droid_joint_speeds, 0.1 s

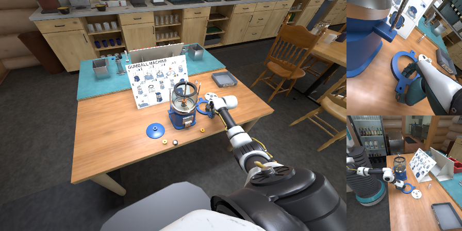R joints 20 35 67 35 -53 -2, 507 -526 21, -3 0 -100, 98 -19 -3, 51, tips 15 14 124, 24 80 126, 6 80 125, -10 43 56, -22 41 51. Torso joints 335. Base. Head -25 48. Camera 84 -38 711, 57 -28 -77, -42 -91 2

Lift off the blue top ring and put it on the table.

[-0.11, 0.18, 0.52, 0.03, -0.35, 0.31, 0.25, 0.000, 0.010, 0.000, 0.000, -0.028, 0.000, 0.000, -0.017, 0.000, 0.000, 0.000, 0.000, 0.000, -0.010, 0.000, 0.000, 0.000, 0.000, 0.00, 0.00, 0.00]
